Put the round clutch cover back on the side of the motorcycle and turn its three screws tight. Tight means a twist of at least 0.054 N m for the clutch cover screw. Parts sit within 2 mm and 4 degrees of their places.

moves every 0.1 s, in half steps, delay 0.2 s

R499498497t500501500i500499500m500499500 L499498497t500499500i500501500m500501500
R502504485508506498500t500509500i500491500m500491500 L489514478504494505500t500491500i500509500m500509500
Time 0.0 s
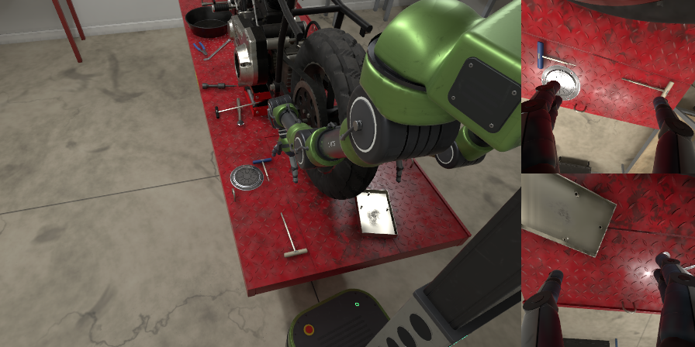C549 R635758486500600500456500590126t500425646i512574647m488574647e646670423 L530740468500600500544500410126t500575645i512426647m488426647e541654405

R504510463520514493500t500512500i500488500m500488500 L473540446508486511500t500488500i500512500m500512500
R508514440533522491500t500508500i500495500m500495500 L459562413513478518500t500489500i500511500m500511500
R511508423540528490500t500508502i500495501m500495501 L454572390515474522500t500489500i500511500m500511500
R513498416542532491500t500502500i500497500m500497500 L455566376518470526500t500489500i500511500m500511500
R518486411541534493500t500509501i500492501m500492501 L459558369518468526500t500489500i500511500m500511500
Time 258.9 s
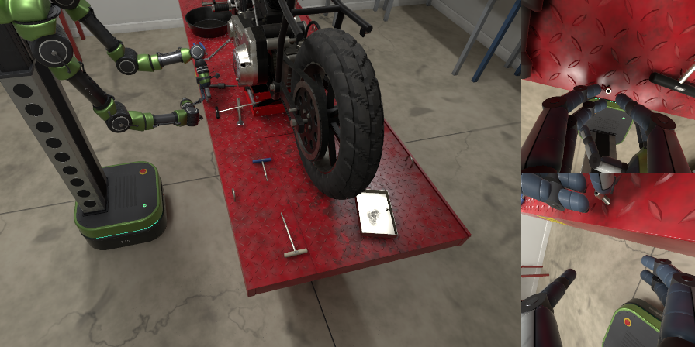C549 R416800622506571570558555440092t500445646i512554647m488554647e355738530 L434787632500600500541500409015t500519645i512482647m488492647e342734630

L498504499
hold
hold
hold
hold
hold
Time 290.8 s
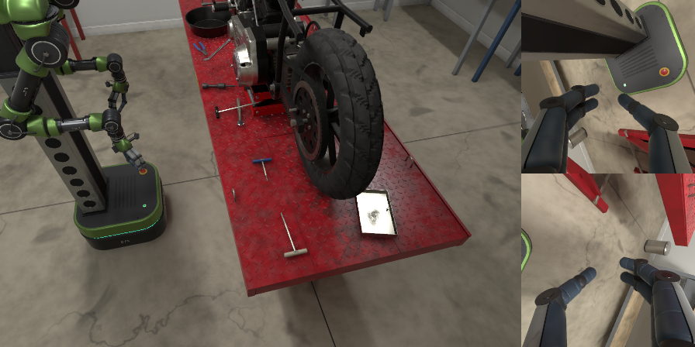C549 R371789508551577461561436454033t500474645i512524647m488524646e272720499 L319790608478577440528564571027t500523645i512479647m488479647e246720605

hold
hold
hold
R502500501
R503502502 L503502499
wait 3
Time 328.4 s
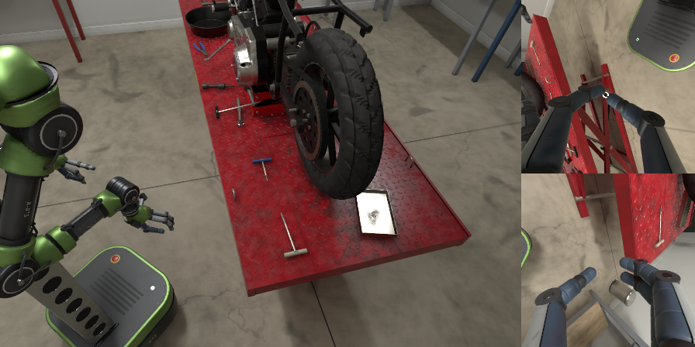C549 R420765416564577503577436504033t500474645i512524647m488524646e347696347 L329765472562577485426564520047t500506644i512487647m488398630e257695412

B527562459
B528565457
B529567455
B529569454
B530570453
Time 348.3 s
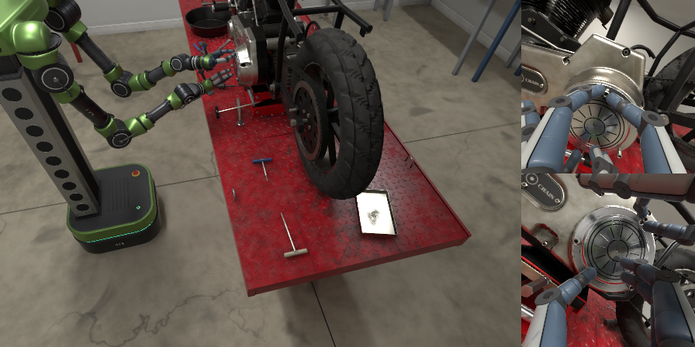C549 R469734606588466532498429429033t500474645i512524647m488524646e349760529 L473709607591494540538478410047t500506644i512487647m488398630e338753611

hold
hold
hold
L494498499
hold
L492498498
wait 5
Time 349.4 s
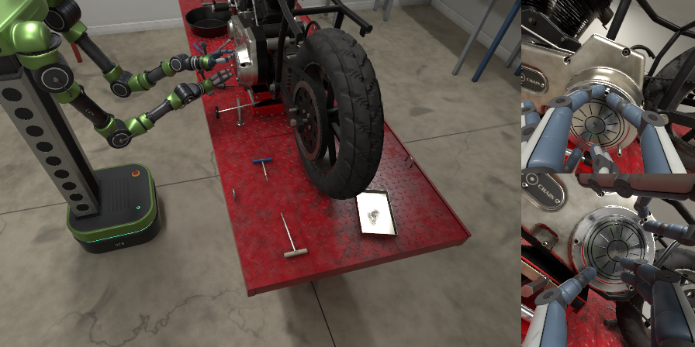C549 R469734606588466532498429429033t500474645i512524647m488524646e349760529 L472709607591494540538477410046t500506644i512487647m488398630e337753611

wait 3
Lt500502500i500498500
hold
hold
Lt500502500i500498500
hold
hold
Lt500502500i500498500
Lt500502500
Lt500502500
Lt500503500i500498500
hold
Lt500503501
Lt500504501i500498500
hold
R496498500 Lt500508501i500498499
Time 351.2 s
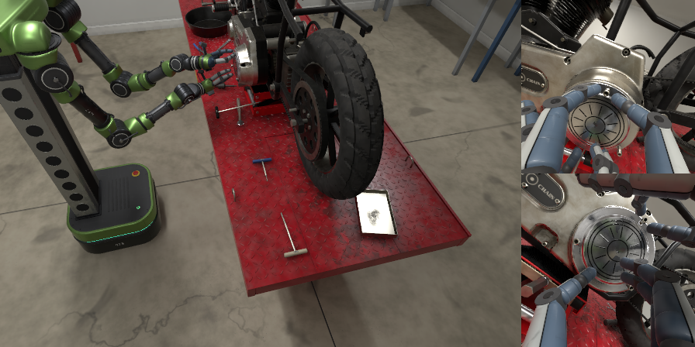C549 R469734606588466532498429429033t500474645i512524647m488524646e349760529 L472709607591494540538477410057t500514645i512481647m488398630e337753611

R488498498
R477498496
R471498495 Li500499500
R471500491502500501500
R483508477508502514500
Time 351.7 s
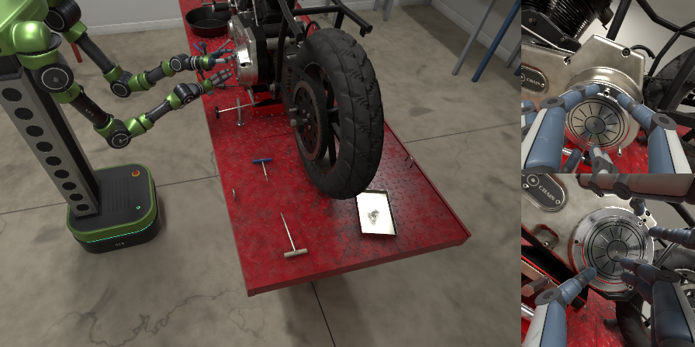C549 R468734606588466532498429429033t500474645i512524647m488524646e349760528 L472709607591494540538477410066t500522646i512479646m488398630e337753611

R497520460514504528500
R508528449520506539500
R511536447521508544500
R511538451522508547500
R510538453523510549500
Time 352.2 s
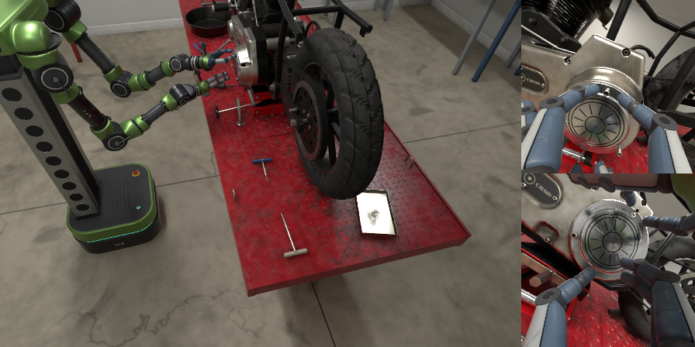C549 R466737600593476529506435425033t500474645i512524647m488524646e345761525 L472709607591494540538477410067t500522646i512479647m488398630e337753611

R508538454523510549500
R505538455521512548500
R501540457521514548500
R499540461519516547500
R497542464519516547500
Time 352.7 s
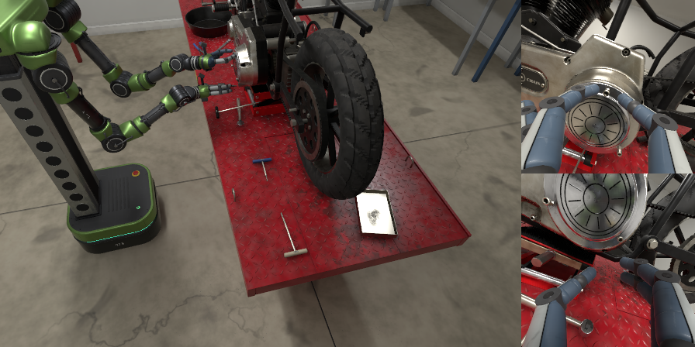C549 R468745591598503521520451415033t500474645i512524647m488524646e345761523 L472709607591494540538477410067t500522646i512479647m488398630e337753611

R496542466519518547500 L496498500
R493542468519518547500 L481498496
R490540469518520546500 L466498495
R486540472518520546500 L455498491
R483538472518522546500 L451502493502500501500
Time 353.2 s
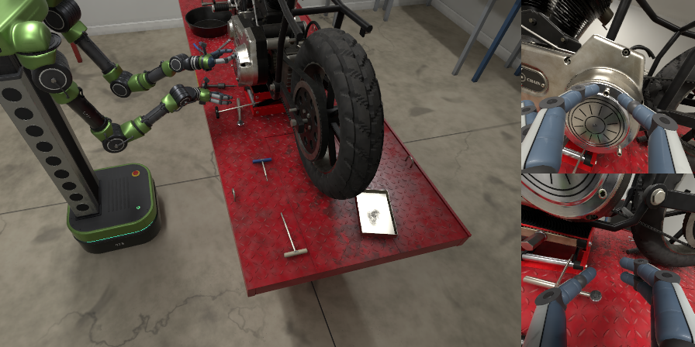C549 R468753585595529513523467408033t500474645i512524647m488524646e347761523 L471708607591494540538477410067t500522646i512479647m488398630e337754611

R480536475518522546500 L450520507515498502500
R478534478516524546500 L448540524532496504500
R476530482515524547500 L446554534544494507500
R474528485513526546500 L445560536552494506500
R471526486513526546500 L445560533553496507500
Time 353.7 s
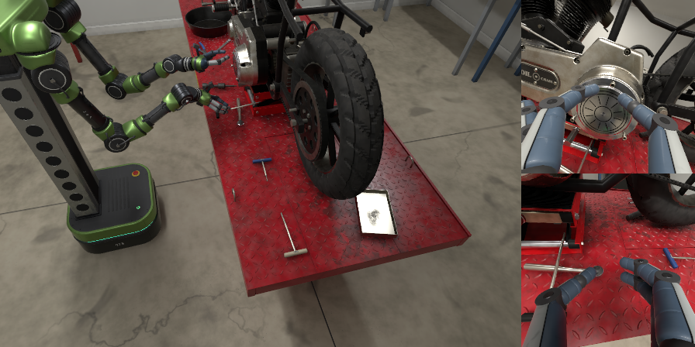C549 R464762579582558505516486402033t500474645i512524647m488524646e350760524 L462712608591492540539486409067t500522646i512479647m488398630e327758612

R467526489514526545500 L446562527553498507500
R464522491512528544500 L446562523553498507500
R458522493512528544500 L446562518553500507500
R457518494510530544500 L448562515553502507500
R456516496510530544500 L451562509555504508500
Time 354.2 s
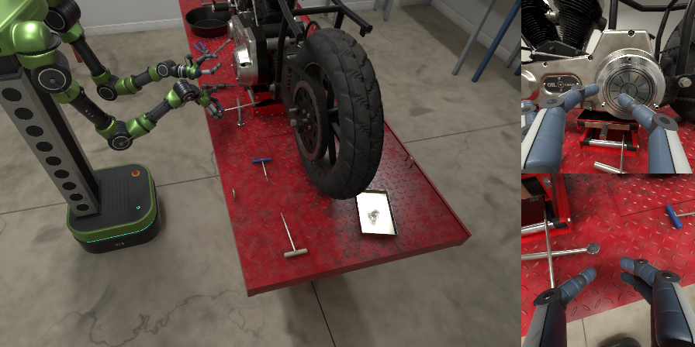C549 R459768577564577499504496400033t500474645i512524647m488524646e353759525 L453722613591483538541516410067t500522646i512479647m488398630e316762615

R456510501510532544500 L452562503553504507500
R455510502510532544500 L453560499554506505500
R456506510509534542500 L454560492553508507500
R458504513508532539500 L457562487553510507500
R468502512505524528500 L459562484553510507500
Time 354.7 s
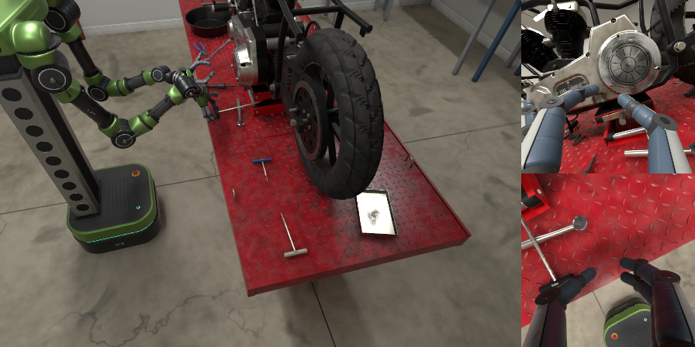C549 R450771576538592495484501401033t500474645i512524647m488524646e356758527 L444734614593476529538549421067t500522646i512479647m488398630e303764616

R480500507 L459564484553512507500
R491498504501506507500 L459564479553514507500
L457566474552516509500
L454566467551516508500
L453568462551518508500
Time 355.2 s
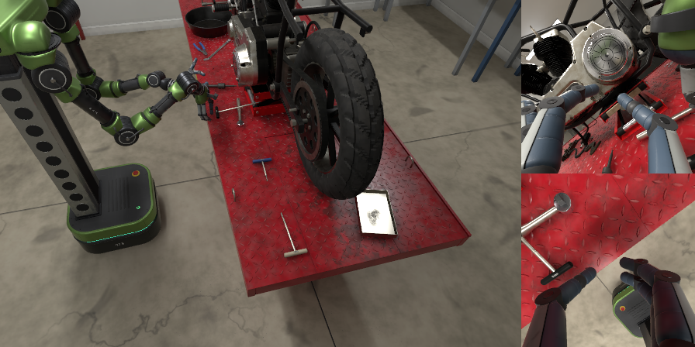C549 R444772578520598493469500405033t500474645i512524647m488524646e359756529 L436746611595473513530575441067t500522646i512479647m488398630e293765617

L449570460551520508500
L450570458550522509500
L448570455550522509500
L447566452548524509500
L448566446548526509500
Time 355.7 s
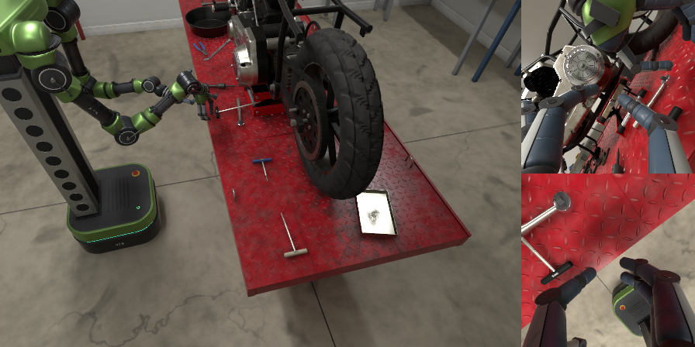C549 R444772578520598493469500405033t500474645i512524647m488524646e359756529 L428759604597477493519592467067t500522646i512479647m488398630e284765617

L449564444545526509500
L463548456533520507500
hold
hold
hold
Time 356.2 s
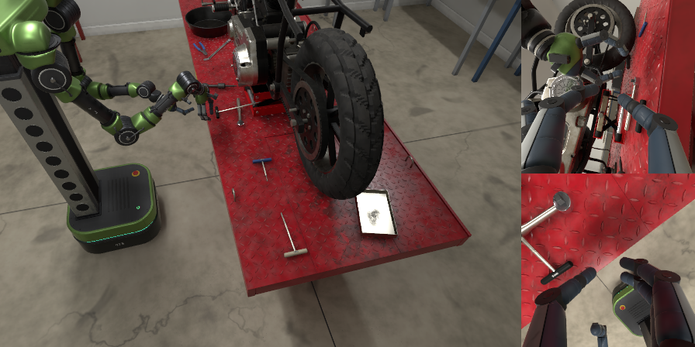C549 R444772578520598493469500405033t500474645i512524647m488524646e359756529 L418772594595488472511599493067t500522646i512479647m488398630e277764618

hold
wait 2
Lt500508502i500492502m500502502
Lt500525505i500476505m500511509
Lt500541502i500461502m500518512
Lt500541498i500460499m500524514
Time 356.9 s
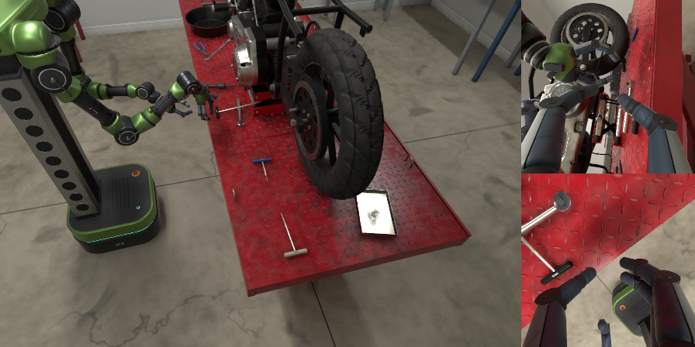C549 R444772578520598493469500405033t500474645i512524647m488524646e359756529 L417774592595490469509599496069t500524646i512477647m488398630e277764618

Lt500529495i500470495m500519509
Lt500515496i500483496
hold
hold
B500499501
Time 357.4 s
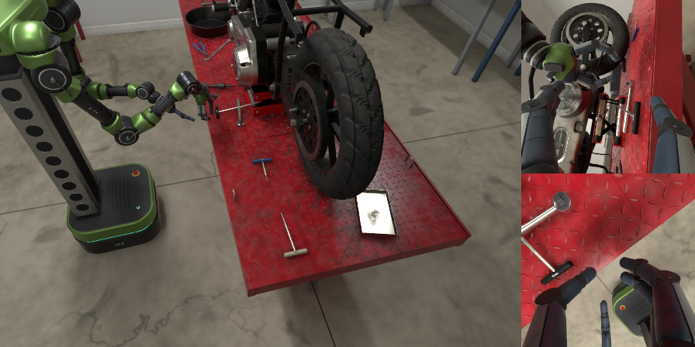C549 R444772578520598493469500405033t500474645i512524647m488524646e359756529 L417774592595490469509599496126t500573646i512429648m488425646e277764618

B499495508
B497486521
B494475537
B493465552
B492457563
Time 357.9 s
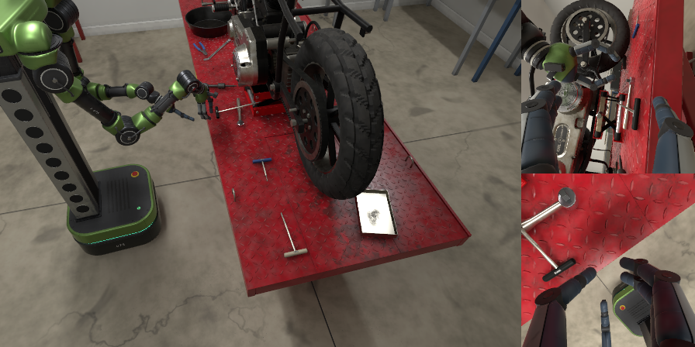C549 R443772582520598494474499403033t500474645i512524647m488524646e361756528 L416774595596490475510599497126t500575646i512427647m488426646e274764612

B491452571
B491450575
B491450576
B491452572
B492457565
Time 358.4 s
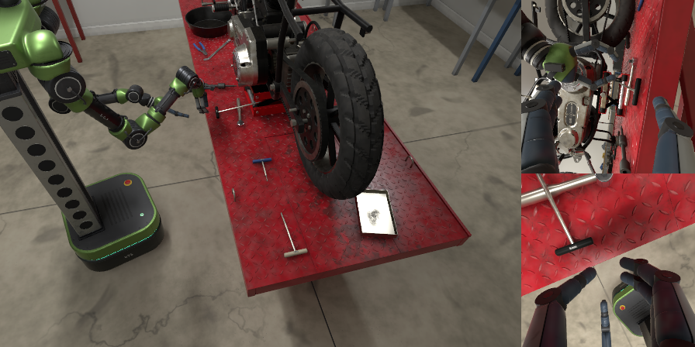C549 R438772593521598499496500400033t500474645i512524647m488524646e368756524 L408773600599490497510599499126t500575646i512427647m488426646e266764590

B493464554
B495473541
B497484525
hold
L496500503
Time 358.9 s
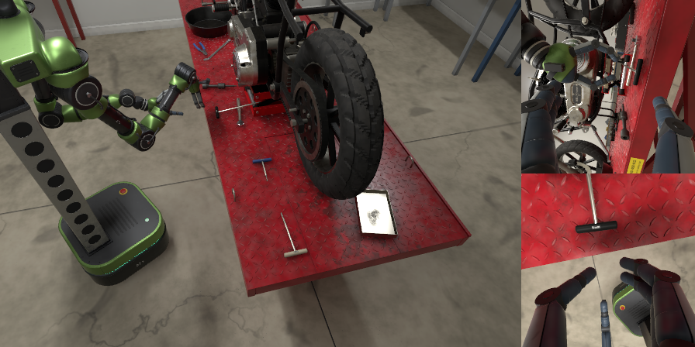C549 R431772602521598503516500401033t500474645i512524647m488524646e377756521 L400773603598490516510599501126t500575646i512427647m488426646e263764563

hold
hold
hold
hold
hold
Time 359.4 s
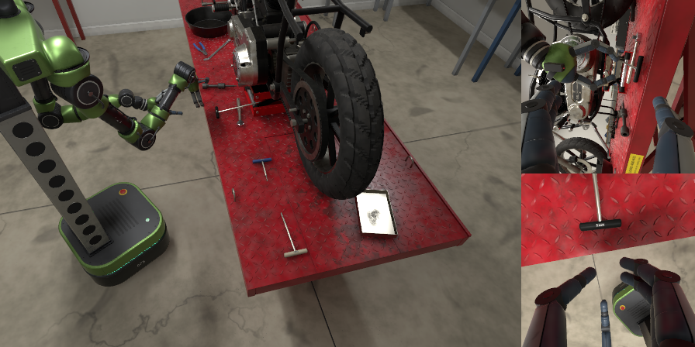C549 R430772603521598503517500401033t500474645i512524647m488524646e377756521 L400774604598490517510599501126t500575646i512427647m488426646e263764562

hold
R527514506
R553528511
R579540519499500502500
R589542525
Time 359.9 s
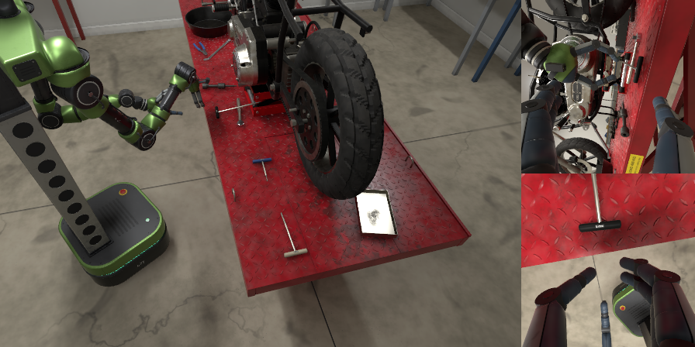C549 R432773604521598503517500401033t500474645i512524647m488524646e378756521 L400774604598490517510599501126t500575646i512427647m488426646e263764562

R594540525501498503500
R593536522
R594530521
R589524520
R566514517
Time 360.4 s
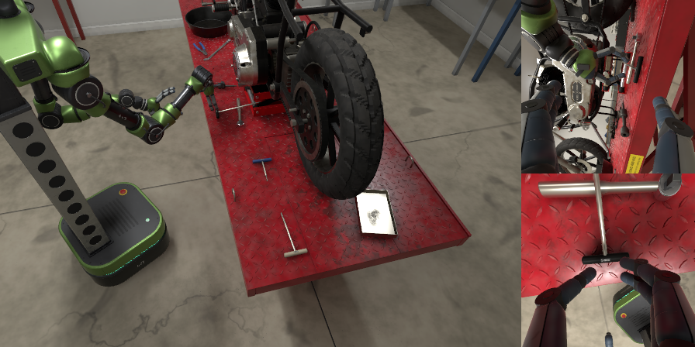C549 R449781608519598503517499402033t500474645i512524647m488524646e386751526 L400774604598490517510599501126t500575646i512427647m488426646e263764562

hold
hold
hold
R501498498
hold
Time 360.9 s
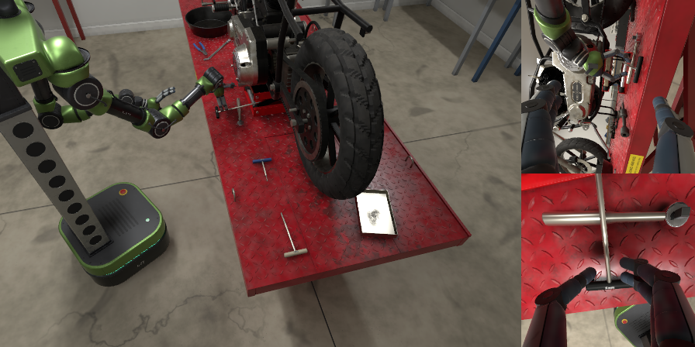C549 R459783611519598503518500402033t500474645i512524647m488524646e394745530 L400774604598490517510599501126t500575646i512427647m488426646e263764562

hold
hold
R500516500t500503500i500497500m500497500
R501530503t500507498i500495499m500496499
R501538503t500503500i500497500m500498500
R501532503t500507498i500494498m500495499
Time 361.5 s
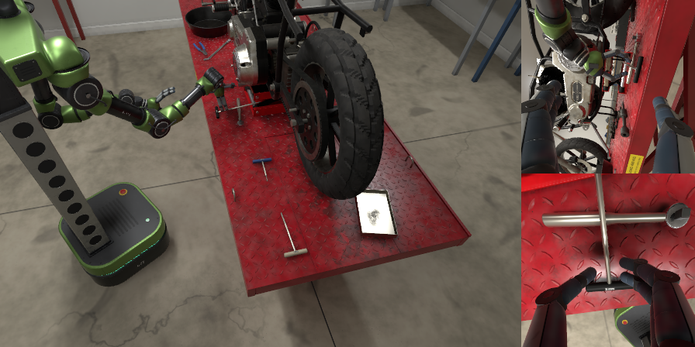C549 R459784611519598503518500402031t500476645i512523647m488523646e394745530 L400774604598490517510599501126t500575646i512427647m488426646e263764562

R499524502t500514495i500488496m500489497
R498518499501500498500t500498501i500501501m500500501
Ri500505502
hold
hold
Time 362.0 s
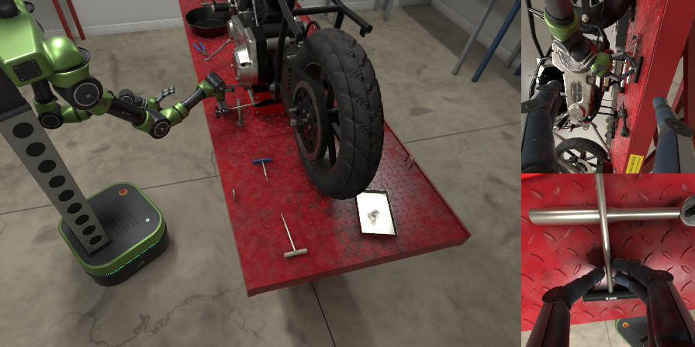C549 R460790612519598503517500402020t500481644i512518646m488519646e393746529 L400774604598490517510599501126t500575646i512427647m488426646e263764562

hold
R498500499t500504500i500496500m500495500
R499500497t500505500i500495500
Rt500505500i500495500m500494500
Rt500505500i500495500m500494500
Rt500505500i500495500m500495500
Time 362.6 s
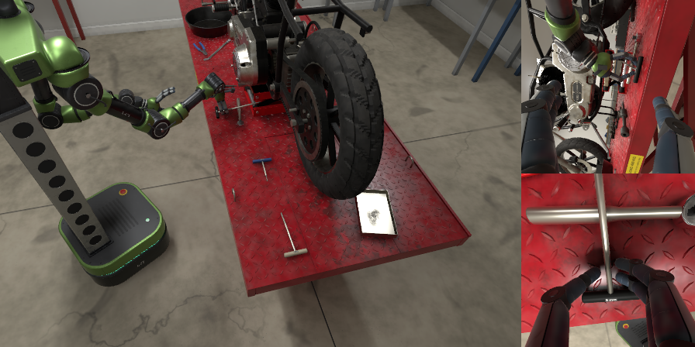C549 R460791611520598503518500402018t500482646i512517647m488517647e393746529 L400774604598490517510599501126t500575646i512427647m488426646e263764562

Rt500505500i500495500m500494500
Rt500505500i500495500m500494500
Rt500505500i500495500m500494500
Rt500500499i500495500m500499500
Rt500503499i500498499m500497499
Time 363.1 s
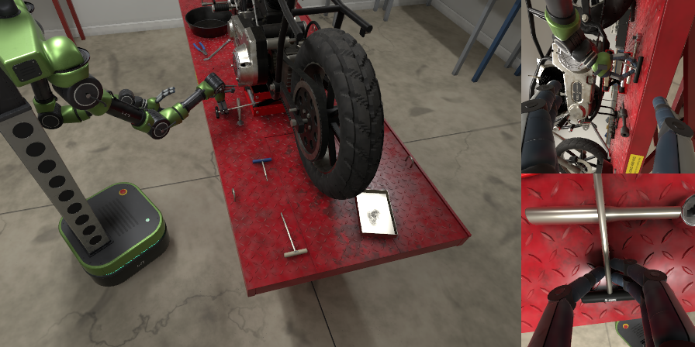C549 R460791611520598503518500402006t500488646i512511647m488510647e393746529 L400774604598490517510599501126t500575646i512427647m488426646e263764562

Rt500508497i500496498m500494497
R498492499t500512495i500494496m500491496
R498482499t500512495i500492497m500491496
R501474498i500492496m500490496
R501470498
R501468498
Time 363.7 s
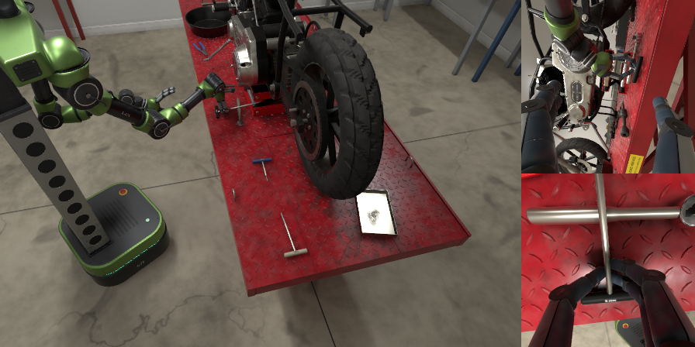C549 R460790611520598503518500402003t500490645i512510647m488509647e393746529 L400774604598490517510599501126t500575646i512427647m488426646e263764562

R498470499
R498476499
hold
hold
hold
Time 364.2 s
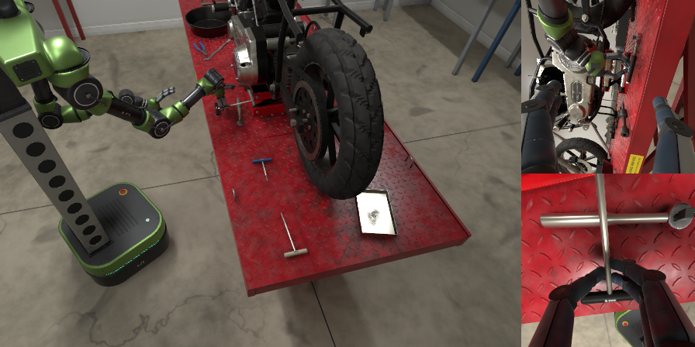C549 R460785611520598504518500402002t500490645i512510646m488509647e394746530 L400774604598490517510599501126t500575646i512427647m488426646e263764562

hold
R489482496499498502500 L524506493t500496500i500504500m500505500
R476470494498498503500 L553512486t500488500i500512500m500513500
R467458493499500506500 L577516481m500512500
R464454491498500508500 L587518480500498500500t500489500i500510500m500511500
R462452490498500508500 L590518482t500489500i500510500m500512500
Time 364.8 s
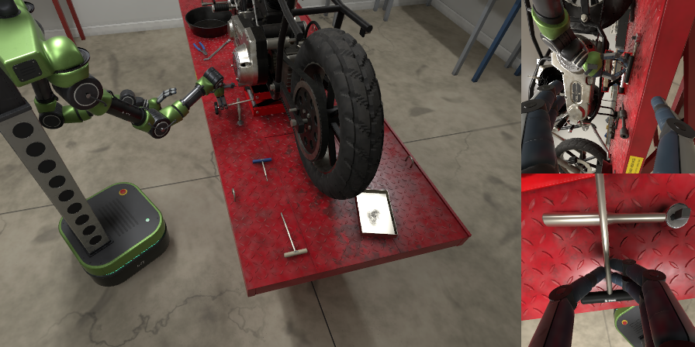C549 R459783611519598503518500402002t500490645i512510646m488509647e393746530 L402774603598490517510599501120t500570646i512432647m488432647e265764563

R462454490498500508500 L590514486502498501500t500489500i500511500m500512500
R470466492 L591508493t500490500i500511500m500512500
L591500501t500490500i500511500m500512500
L593496511t500489500i500511500m500512500
L589492513500500500500t500489500i500511500m500512500
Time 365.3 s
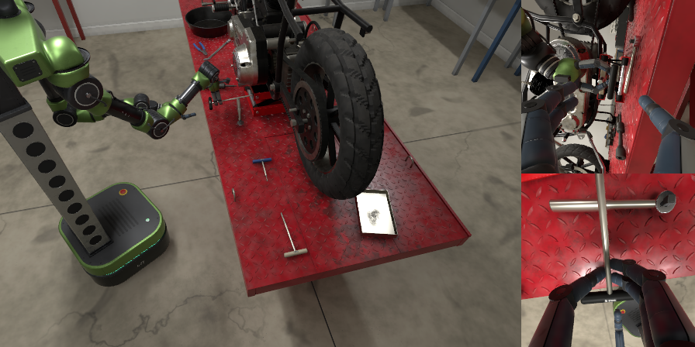C549 R452774609514599502518500402002t500490645i512510646m488509647e392747530 L421778601598490518510599502082t500551646i512451647m488453647e283765569

L565492511t500489500i500511500m500512500
Lt500488500i500512500m500512500
Lt500488500i500512500m500510500
Lt500494500i500506500m500505500
Lt500494500i500506500m500504500
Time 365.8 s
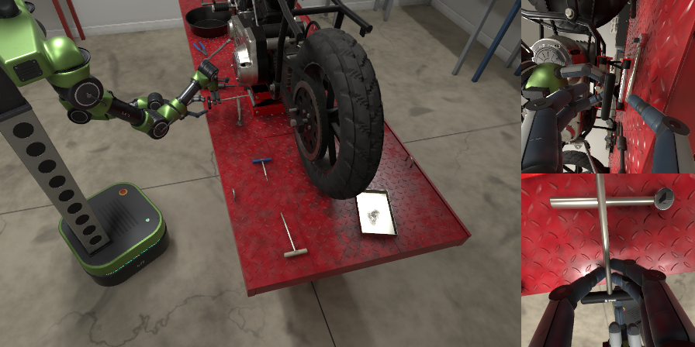C549 R451774609514599502518499402002t500490645i512510646m488509647e392747530 L435777603598489518510599502051t500536646i512466647m488469647e294763571

Lt500492498i500506499m500506499
Lt500497500i500503500m500501500
Li500501500
Lt500502500
hold
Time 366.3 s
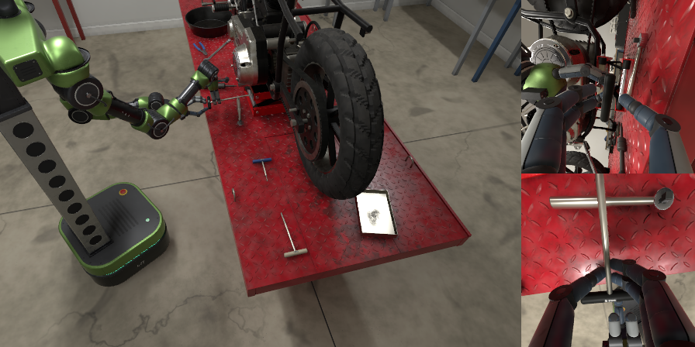C549 R451774609514599502518499402002t500490645i512510646m488509647e392747530 L435777603598490518510599502033t500525646i512475647m488476647e295763572

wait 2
L507498499501500498500i500501500
L516498500503500495500t500495499i500505499m500504499
L524498502506498494500t500498500i500502500m500502500
L524498502506498494500t500495499i500505499m500505499
L518498501t500500501i500499500m500500501
L509498500502500497500i500499500m500499500
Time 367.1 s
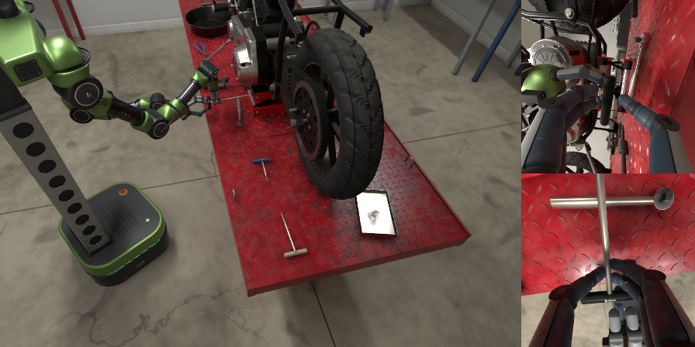C549 R451774609514599502518499402002t500490645i512510646m488509647e392747530 L438777603598487518512599504028t500523645i512478647m488478646e296763572

L503498499
hold
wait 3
Lt500494500i500505500m500508500
Lm500510500
Lt500494500i500505500m500504500
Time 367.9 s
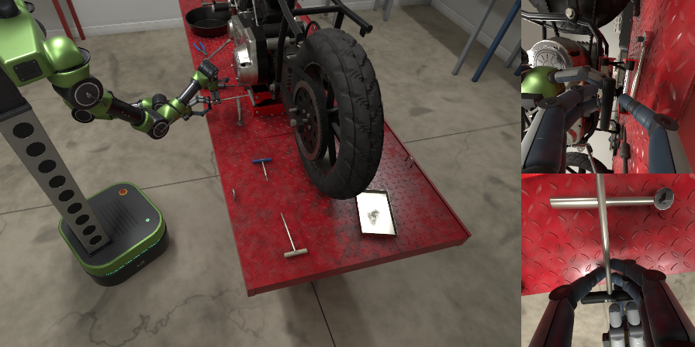C549 R451774609514599502518499402002t500490645i512510646m488509647e392747530 L439777603597485518514599505029t500523646i512478646m488477646e299762572

Lt500495500i500505500m500504500
Li500505500
Lt500490496i500507498m500508498
Lt500482491i500513495m500515494
Lt500480490i500513494m500516493
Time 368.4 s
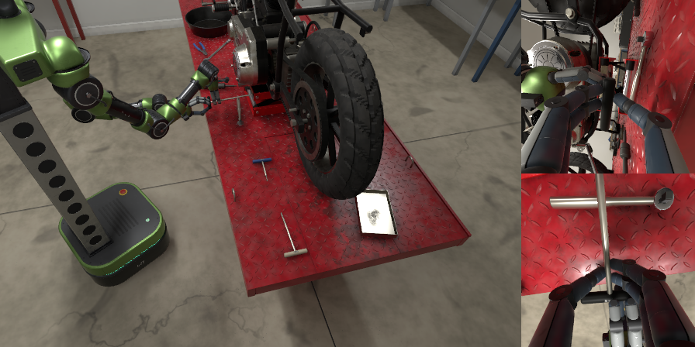C549 R451774609514599502518499402002t500490645i512509646m488509647e392747530 L439777603597485518514599505014t500516646i512484647m488485647e299762572

L500498500t500485493i500511495m500513494
Li500512496m500514495
hold
L500496500
Li500512495
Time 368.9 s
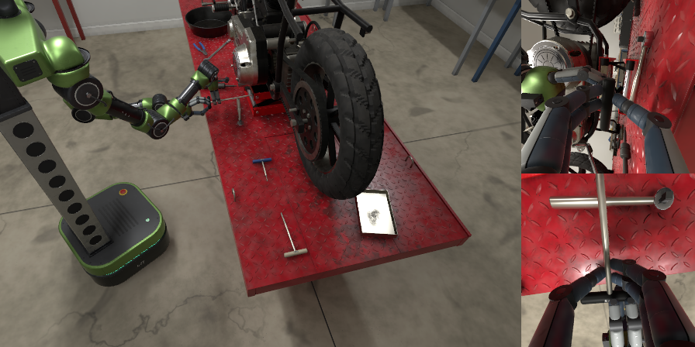C549 R451774609514599502518499402002t500490645i512510646m488509647e392747530 L440777603597485518514599505011t500514645i512486646m488486646e299762572

hold
Lt500486495m500513495
hold
Lt500487495i500511496
Li500510496m500512495
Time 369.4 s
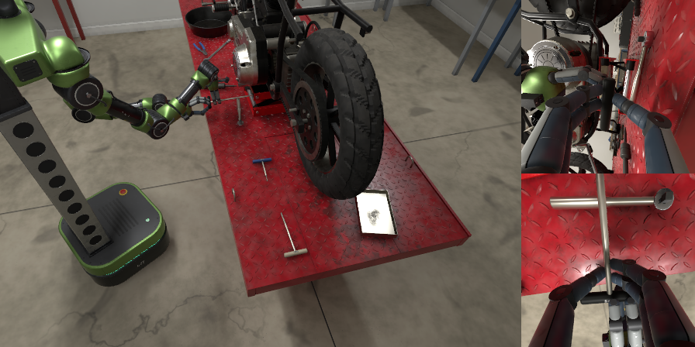C549 R451774609514599502518499402002t500490645i512510646m488509647e392746530 L440776603597485518514599505011t500514645i512486646m488486646e299762572

Lt500488495
Li500509497m500511496
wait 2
Rt500508497i500494498m500492496 Lt500489496
R498498499t500506498i500495499m500493497
R502498501i500496499
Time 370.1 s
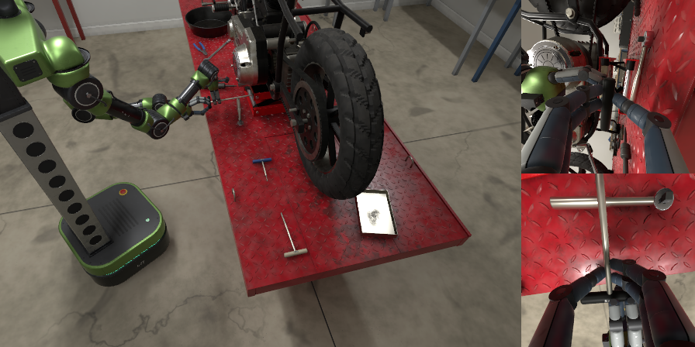C549 R451774609514599502518499402002t500490645i512510646m488509647e392746530 L440776603597485518514599505011t500514645i512485646m488486646e299762572

R506500501t500505498m500494498
R509500500i500497499m500495498 Lt500490496i500508497m500510496
R513504501t500504498
R515506502
R517508503t500503499
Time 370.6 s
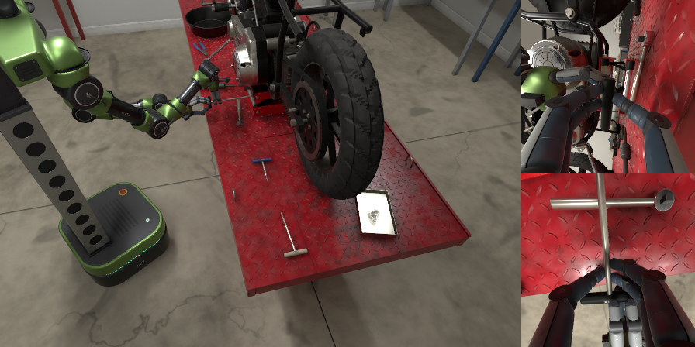C549 R452774609514599502518499402003t500489646i512510647m488509647e392746530 L440776603597485518514599505011t500514645i512485646m488486646e299762572

Rm500497499 L497500498
hold
hold
hold
hold
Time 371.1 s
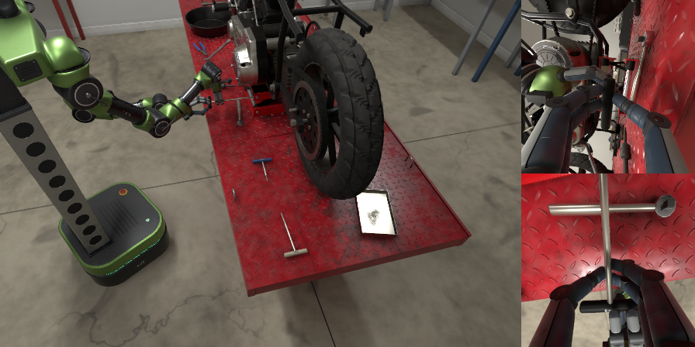C549 R455776610514599502518499402000t500491645i512508646m488506646e394745530 L440776603597485518514599505011t500514645i512486646m488486646e299762572

R498496499 Lt500495498i500504498m500505498
Lt500499500i500501500m500501500
R498494499 Lt500501500i500499500m500499500
R497492501 Li500499500m500499500
L500498500
L502498501
